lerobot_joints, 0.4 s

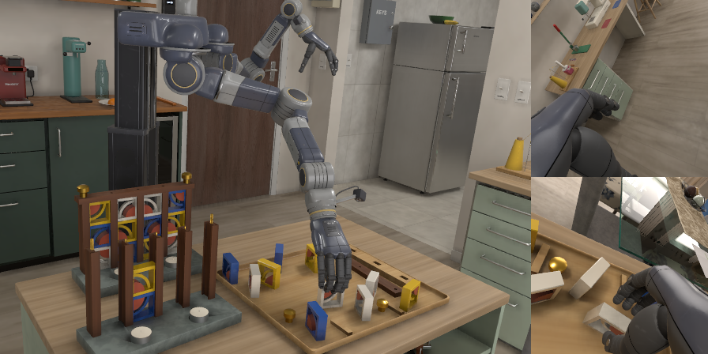R joints -12 73 109 77 -74 -31 -4, 498 -498 65, 0 0 -100, 38 -92 0, 37, tips 15 22 124, 21 74 125, 4 75 125, -12 73 122, -28 75 109. L joints 70 83 -35 100 75 -111 16, 430 383 444, 0 0 -100, -100 0 0, 96, tips 15 12 123, 21 -106 124, 4 -106 125, -13 -107 122, -28 -104 102. Torso joints 611. Base. Camera 402 -1561 604, -6 96 -28, 99 9 7
{"right_j1.pos": -12.1, "right_j2.pos": 73.4, "right_j3.pos": 109.3, "right_j4.pos": 76.5, "right_j5.pos": -74.2, "right_j6.pos": -31.2, "right_j7.pos": -4.3, "right_grip.pos": 39, "right_thumb_x.pos": 15.1, "right_thumb_y.pos": 21.8, "right_thumb_z.pos": 124.1, "right_index_x.pos": 21.2, "right_index_y.pos": 73.9, "right_index_z.pos": 125.2, "right_middle_x.pos": 3.6, "right_middle_y.pos": 74.7, "right_middle_z.pos": 125.3, "right_ring_x.pos": -12.2, "right_ring_y.pos": 72.6, "right_ring_z.pos": 122.0, "right_little_x.pos": -27.6, "right_little_y.pos": 75.3, "right_little_z.pos": 109.5, "left_j1.pos": 70.2, "left_j2.pos": 82.5, "left_j3.pos": -34.9, "left_j4.pos": 99.8, "left_j5.pos": 74.6, "left_j6.pos": -110.5, "left_j7.pos": 15.7, "left_grip.pos": 100, "left_thumb_x.pos": 15.1, "left_thumb_y.pos": 12.0, "left_thumb_z.pos": 123.1, "left_index_x.pos": 21.1, "left_index_y.pos": -105.7, "left_index_z.pos": 124.2, "left_middle_x.pos": 4.0, "left_middle_y.pos": -106.2, "left_middle_z.pos": 125.3, "left_ring_x.pos": -12.5, "left_ring_y.pos": -106.9, "left_ring_z.pos": 121.5, "left_little_x.pos": -28.1, "left_little_y.pos": -104.4, "left_little_z.pos": 102.2, "t1.pos": 610.6, "forward.pos": 0.0, "left.pos": 0.0, "turn_left.pos": 0.0}

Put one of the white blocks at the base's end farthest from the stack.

{"right_j1.pos": -11.7, "right_j2.pos": 73.6, "right_j3.pos": 110.3, "right_j4.pos": 76.2, "right_j5.pos": -74.4, "right_j6.pos": -30.2, "right_j7.pos": -4.7, "right_grip.pos": 37, "right_thumb_x.pos": 15.2, "right_thumb_y.pos": 21.6, "right_thumb_z.pos": 123.8, "right_index_x.pos": 21.2, "right_index_y.pos": 72.8, "right_index_z.pos": 125.2, "right_middle_x.pos": 3.6, "right_middle_y.pos": 72.6, "right_middle_z.pos": 124.5, "right_ring_x.pos": -12.2, "right_ring_y.pos": 72.4, "right_ring_z.pos": 122.0, "right_little_x.pos": -27.5, "right_little_y.pos": 75.1, "right_little_z.pos": 109.5, "left_j1.pos": 70.2, "left_j2.pos": 82.6, "left_j3.pos": -34.9, "left_j4.pos": 99.8, "left_j5.pos": 74.7, "left_j6.pos": -110.6, "left_j7.pos": 15.7, "left_grip.pos": 100, "left_thumb_x.pos": 15.0, "left_thumb_y.pos": 12.0, "left_thumb_z.pos": 123.1, "left_index_x.pos": 21.1, "left_index_y.pos": -105.7, "left_index_z.pos": 124.2, "left_middle_x.pos": 4.0, "left_middle_y.pos": -106.2, "left_middle_z.pos": 125.3, "left_ring_x.pos": -12.6, "left_ring_y.pos": -106.9, "left_ring_z.pos": 121.5, "left_little_x.pos": -28.2, "left_little_y.pos": -104.4, "left_little_z.pos": 102.2, "t1.pos": 610.5, "forward.pos": 0.1, "left.pos": 0.0, "turn_left.pos": 0.0}
